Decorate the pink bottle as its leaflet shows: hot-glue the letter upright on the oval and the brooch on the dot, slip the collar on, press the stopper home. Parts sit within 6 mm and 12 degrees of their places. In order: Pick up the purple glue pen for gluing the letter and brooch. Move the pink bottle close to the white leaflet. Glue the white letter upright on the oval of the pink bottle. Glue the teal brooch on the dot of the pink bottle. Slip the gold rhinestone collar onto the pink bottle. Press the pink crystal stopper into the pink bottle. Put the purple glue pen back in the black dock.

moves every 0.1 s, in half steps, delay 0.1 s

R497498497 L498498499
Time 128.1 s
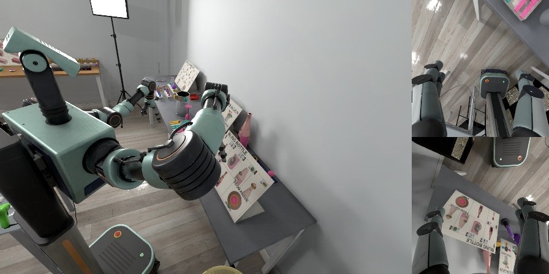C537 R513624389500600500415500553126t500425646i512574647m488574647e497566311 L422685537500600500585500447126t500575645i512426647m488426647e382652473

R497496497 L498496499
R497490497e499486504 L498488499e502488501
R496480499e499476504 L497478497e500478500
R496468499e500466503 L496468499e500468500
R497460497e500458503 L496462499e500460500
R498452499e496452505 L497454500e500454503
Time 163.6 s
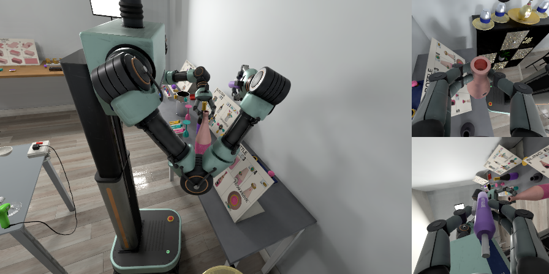C537 R534563411489534593499594466027t500478646i512521647m488522647e503613348 L510622450514558419401500484022t500520645i512481646m488481646e431608528

hold
hold
hold
hold
L493498498
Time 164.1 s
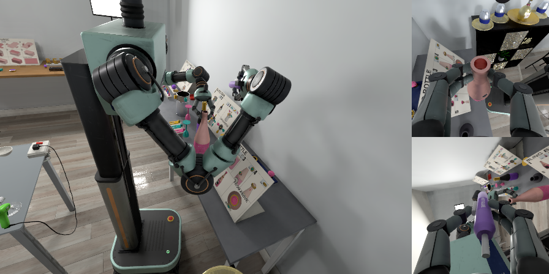C537 R535563412489534593499594466027t500478646i512521647m488522647e503613348 L510622450513558419401500484022t500520645i512481646m488481646e431609527

hold
hold
hold
L498496499 B501500497
B502500490
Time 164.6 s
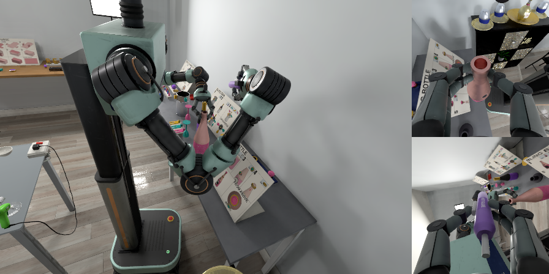C537 R535563412490534593499594466027t500478646i512521647m488522647e503613348 L509622450513558419401500484022t500520645i512481646m488481646e431609527

B505500478
B507500466
B510500454
B512499444
B515499436
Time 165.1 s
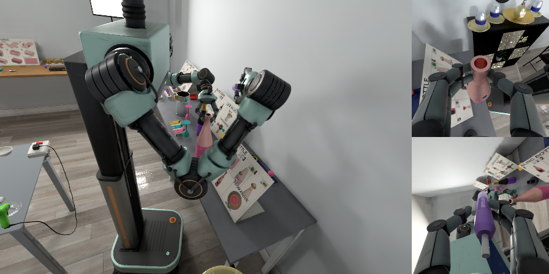C537 R537563403498534594496594466027t500477646i512521647m488522647e500613342 L515622443506557418400500493022t500520645i512481646m488481646e444609527

B516499428
B517499422
B517499420
B518499418
B518498416
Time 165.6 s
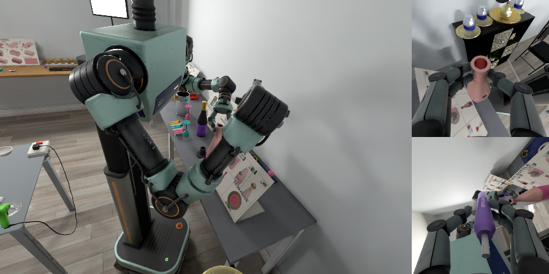C537 R539563376522534591488594468027t500477646i512521647m488522647e487613327 L528623421485558420402500518022t500520645i512481646m488481646e480609520

B517498420
B516499424
B516499429
B514499437
B512499445
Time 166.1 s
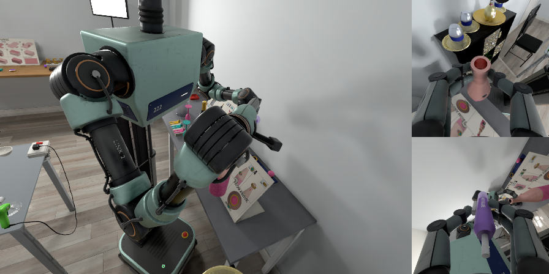C537 R532564348547534582479594473027t500477646i512521647m488522647e469613315 L534622393463558427411500545022t500520645i512481646m488481646e516609502

B509500454
B507500465
B505500477
hold
Ri500496499m500496499
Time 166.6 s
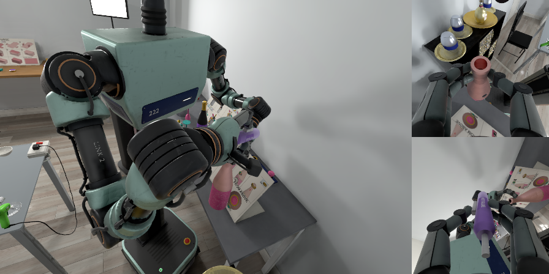C537 R526563334558534574475594476027t500477646i512521647m488522647e458613310 L534622378453558433418500558022t500520645i512481646m488481646e533609489

hold
hold
hold
hold
L511502490501488498500
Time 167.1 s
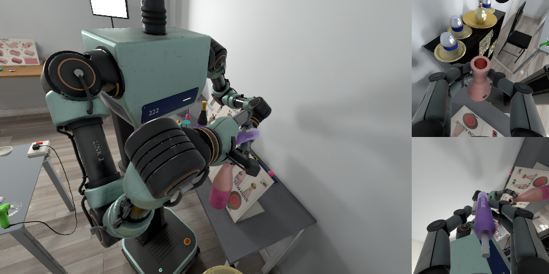C537 R526563334558534574475594476027t500478646i512521647m488522647e458613310 L534622379453557433419500558022t500520645i512481646m488481646e533609489

L526510478503474499500
L542520464503462499500
L556530456501456498500
L563544447501460498500
L564556442501468498500
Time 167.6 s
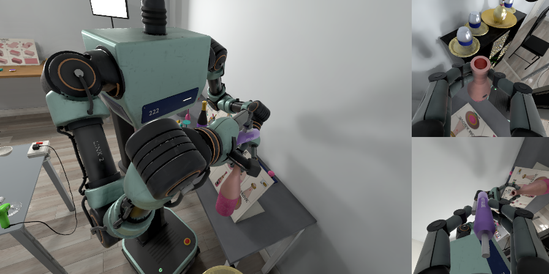C537 R526563334558534574475594476027t500478646i512521647m488522647e458613310 L544627372470559425407500537022t500520645i512481646m488481646e525616483

L557562443500474500500
L544562452500478500500
L523558472499486497500
L507552492499492497500
L498544503
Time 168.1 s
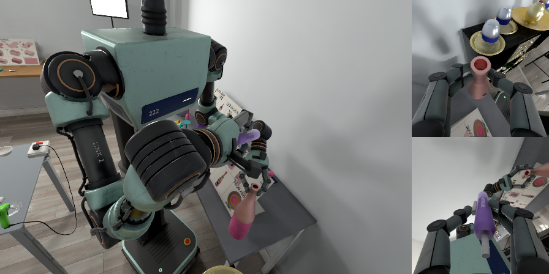C537 R526564333558534574475594476027t500478646i512521647m488522647e458613310 L558643358487559421401499516022t500520645i512481646m488481646e512627462

L497534505
L498520503
hold
hold
hold
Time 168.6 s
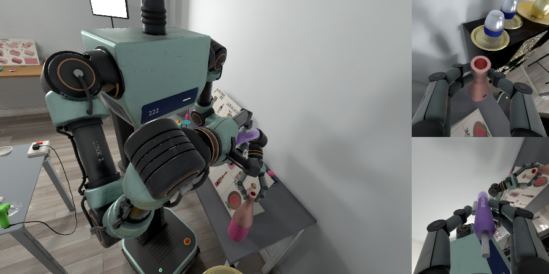C537 R526563334558534574475594476027t500478646i512521647m488522647e458613310 L558652359488559420401500515022t500520645i512481646m488481646e508627461

hold
Lt500481492i500517493
hold
L500494504
hold
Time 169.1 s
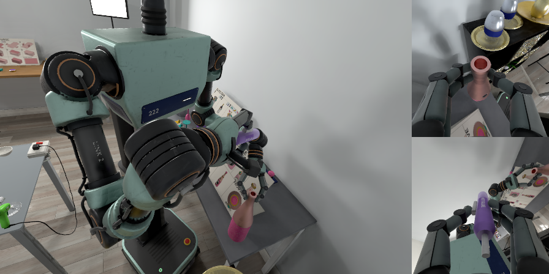C537 R526563334558534574475594476027t500478646i512521647m488522647e458613310 L558652359488559420401500515022t500520645i512481646m488481646e508627461

hold
hold
hold
L496506502502500501500
L496518502503502499500
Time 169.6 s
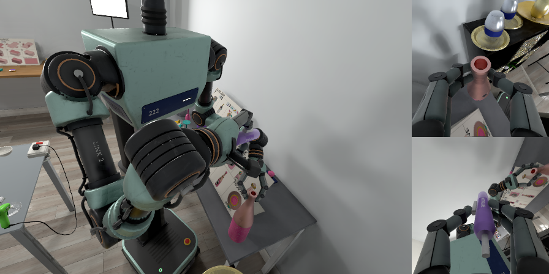C537 R526563333558534574475594476027t500478646i512521647m488522647e458613310 L558651359488559420401500515022t500520645i512481646m488481646e509627461

L496530502504502500500
L497534501504500500500
L497530501504500500500
L496520502504500500500
hold
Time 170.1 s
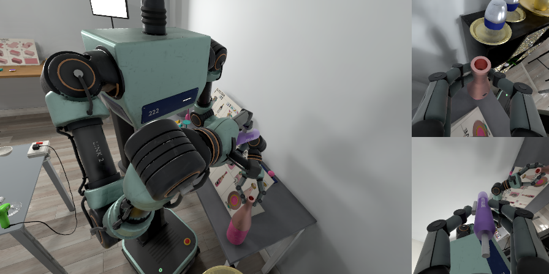C537 R526563333558534574475594476027t500478646i512521647m488522647e458613310 L558659359487562423401499515022t500520645i512481646m488481646e507628459

L498500503
hold
hold
hold
hold
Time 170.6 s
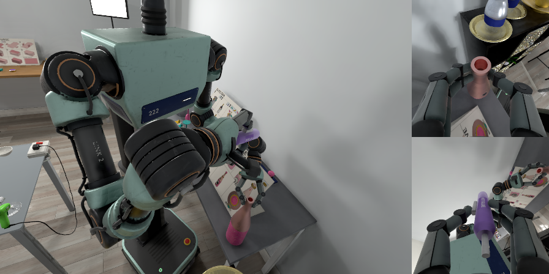C537 R526563333558534574475594476027t500478646i512521647m488522647e458613310 L558661359487563424401499515022t500520645i512481646m488481646e507628458

L499496502
hold
hold
hold
L499498502
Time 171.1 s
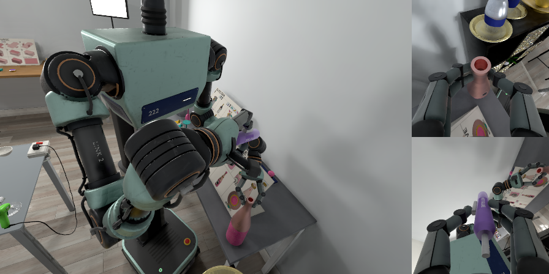C537 R526563333558534574475594476027t500478646i512521647m488522647e458613310 L558661359487563424401499515022t500520645i512481646m488481646e507628458

hold
L497502501
L497504501
L496508502
L498506503
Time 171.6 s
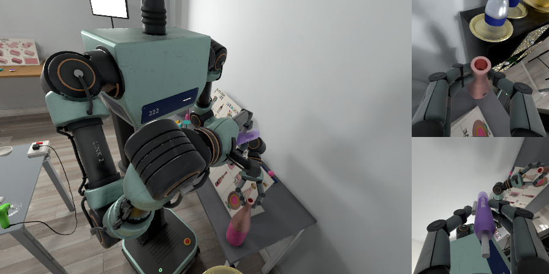C537 R526563333558534574475594476027t500478646i512521647m488522647e458613310 L558662358487563424401499515022t500520645i512481646m488481646e507628458

L498508503499500497500
L498496503500500500500
L498494503
hold
hold
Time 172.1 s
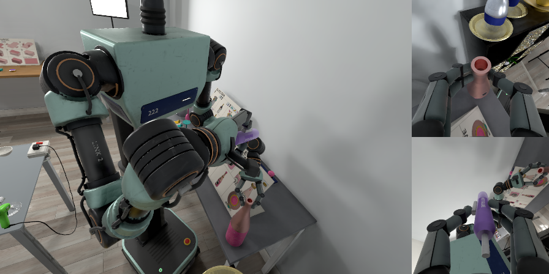C537 R525563333559534574475594476027t500478646i512521647m488522647e458613310 L557663359487563423401499515021t500520645i512481646m488481646e507628458

hold
hold
L496498502499500497500t500488496i500510497m500510497
Lt500498500i500502500m500502500
Lt500501500i500499500m500499500
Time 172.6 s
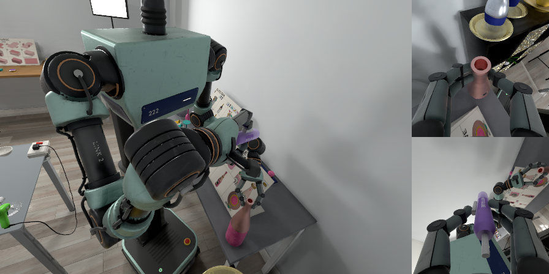C537 R526563334558534574475594476027t500478646i512521647m488522647e458613310 L558663359487563423401499515022t500520645i512481646m488481646e506628458

Lt500502500i500498500m500497500
Lt500503499i500497499m500496499
Lt500505500i500494500m500494500
Lt500515499i500486500m500486500
Lt500520499i500483500m500484500
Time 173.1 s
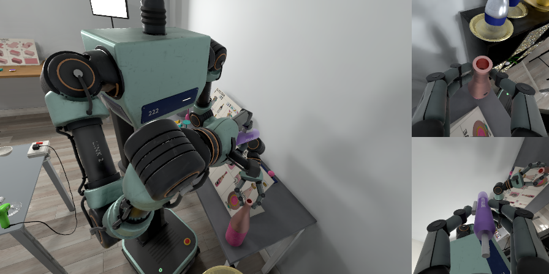C537 R526563333558534574475594476027t500478646i512521647m488522647e458613310 L558662359488563423401500515031t500525645i512477646m488477646e506628458

Lt500513499i500487500m500487500
Lt500505500
hold
hold
hold
hold
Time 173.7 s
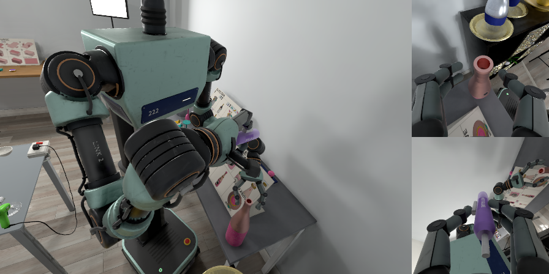C537 R526563333558534574475594476027t500478646i512521647m488522647e458613310 L558662359488563423401500515064t500542645i512461646m488461646e506628458

L499480502
L499462502
L497444501
L499434502500502500500
L503430506503506495500
L511436518507514488500
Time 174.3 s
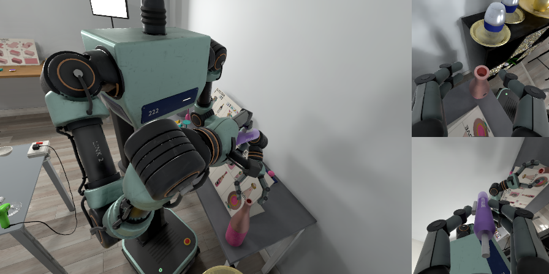C537 R526563333558534574475594476027t500478646i512521647m488522647e458613310 L558652359488563423401500516064t500542645i512461646m488461646e509628459

L530458543517534471500
L549488570529552454500
L568506590535562451500
L574514599539562458500
L577512603540556468500
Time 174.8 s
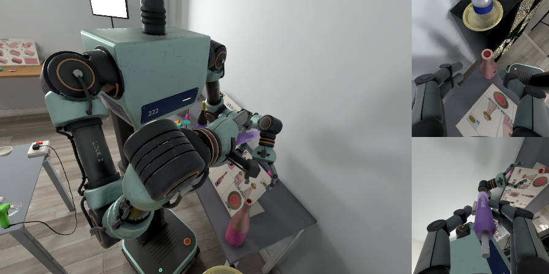C537 R526563333559534574475594476027t500478646i512521647m488522647e458613310 L567645372485580441415520548064t500542645i512461646m488460646e528623465

L573510601538546478500
L575510602536538486500
L572516602534530494500
L568530602531526499500
L562546601528522500500
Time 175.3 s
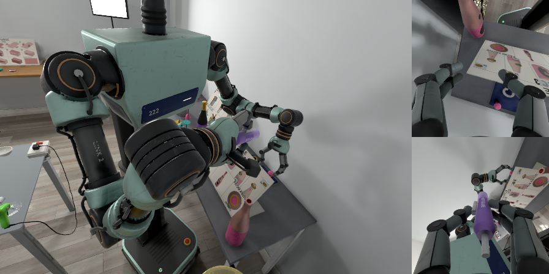C537 R526563334559534574475594476027t500478646i512521647m488522647e458613310 L586649399484596477445511583064t500542645i512461646m488460646e547612473

L548566593522520499500
L539582588515520497500
L528594579510520494500
L519598574507520492500
L513604573504520489500
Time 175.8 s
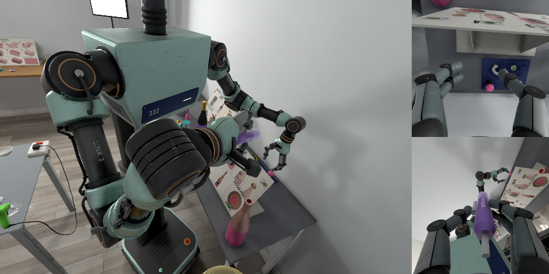C537 R526563334558534574475594476027t500478646i512521647m488522647e458613310 L599668423482598497462496592064t500542645i512461646m488460646e549609476

L513608570500522484500
L510606566498520483500
L507606564499520481500
L503602555499516481500
L500590539499512486500
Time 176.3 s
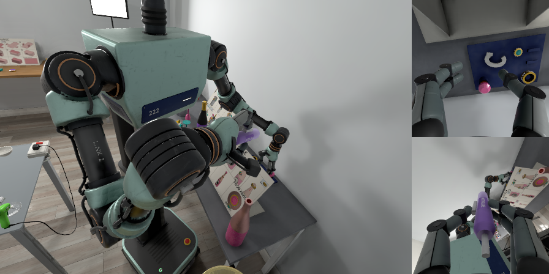C537 R526563334558534574475594476027t500478646i512521647m488522647e458613310 L603696442493600500479498598064t500542645i512461646m488460646e541612479

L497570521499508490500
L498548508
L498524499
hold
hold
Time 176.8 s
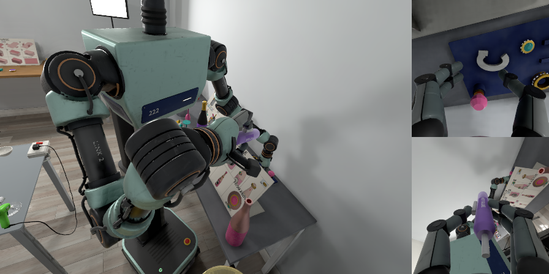C537 R526563334558534574475594476027t500478646i512521647m488522647e458613310 L603712447500600500485500599064t500542645i512461646m488460646e539616474

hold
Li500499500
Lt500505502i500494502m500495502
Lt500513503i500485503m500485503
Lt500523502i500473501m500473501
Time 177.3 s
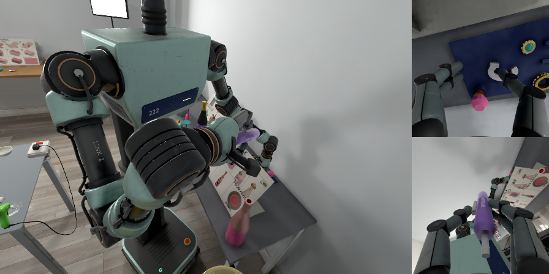C537 R526563334558534574475594476027t500478646i512521647m488522647e458613310 L603713447500600500485500599067t500543646i512459647m488459647e538616474

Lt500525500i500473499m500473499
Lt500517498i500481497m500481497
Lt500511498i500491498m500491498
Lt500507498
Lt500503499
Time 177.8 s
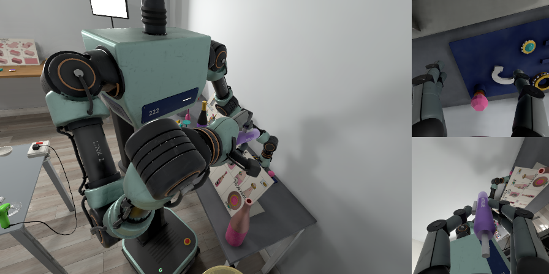C537 R526563334558534574475594476027t500478646i512521647m488522647e458613310 L603713447500600500485500599126t500572647i512427647m488427647e538616474

L497494501t500496500i500504500m500504500
L497478501t500487500i500512500m500512500
L499458502i500511500m500511500
L509432505499504502500t500491499i500511499m500511499
L519412511498508503500t500493499i500511499m500511499
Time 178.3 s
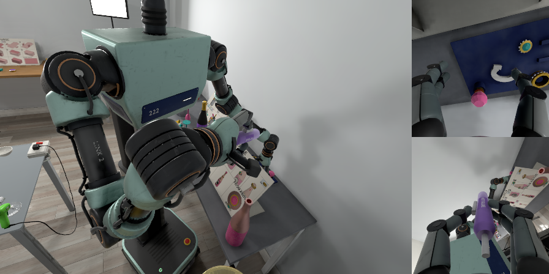C537 R526563334558534574475594476027t500478646i512521647m488522647e458613310 L603709447500600500485500599111t500564646i512437647m488437647e538614477

L529402517498510503500t500494500i500511500m500511500
L532406521500510500500t500494500i500512500m500512500
L528422516501508498500t500494500i500513496m500513496
L516442512501506498500t500492500i500512492m500512492
L508466507t500491500i500513485m500514485
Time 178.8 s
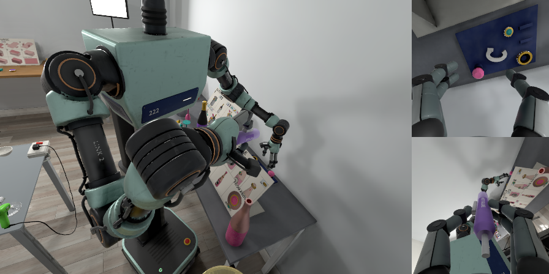C537 R526563334558534574475594476027t500478646i512521647m488522647e458613310 L610687451500600500493500600083t500555646i512455646m488455646e545602489

Lt500491498i500512488m500512488
Lt500491494i500511493m500510493
Lt500491490i500510497m500510497
Lt500489486i500506499m500506499
Lt500489490i500505500m500505500
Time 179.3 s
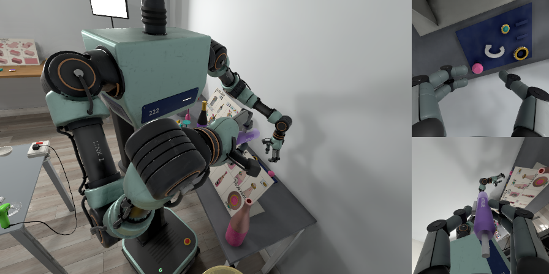C537 R526563334558534574475594476027t500478646i512521647m488522647e458613310 L611683452500600500494500600049t500540640i512474631m488474631e547598491

Lt500491494
Lt500493498
Lt500494500
Lt500495500
R496502500 L496500500
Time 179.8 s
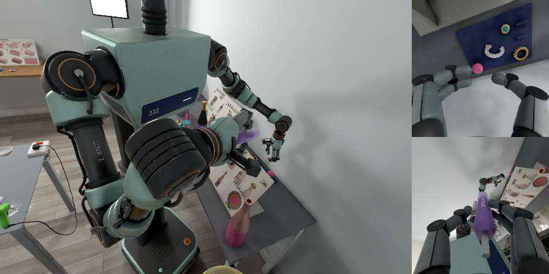C537 R526563334558534574475594476027t500478646i512521647m488522647e458613310 L611683452500600500494500600030t500526629i512478631m488478631e547598491

R496512500e500514500 L496512500e499518497
R496530500e503530499 L497528501e500534496
R496544500e500544500 L498544499e500548496
R498548499e499548502 L498546499e500550496
R497542501e502544501 L498542499e501546498
